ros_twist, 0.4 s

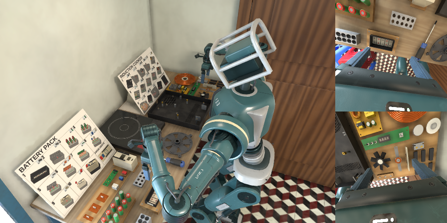R 350 -533 920, 7 6 -100, 0 -100 -6, 110. L 313 312 971, 0 -1 -100, 1 -100 1, 110. Base. Camera -61 909 1856, 34 -69 -64, -91 -41 -4

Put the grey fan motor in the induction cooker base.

right_twist: {linear: {x: -0.043, y: -0.037, z: 0.002}, angular: {x: -0.12, y: 0.15, z: 0.00}}
right_gripper: {position: 0.110}
left_twist: {linear: {x: 0.000, y: 0.000, z: 0.000}, angular: {x: 0.00, y: 0.00, z: 0.00}}
left_gripper: {position: 0.110}
cmd_vel: {linear: {x: 0.000, y: 0.000}, angular: {z: 0.000}}
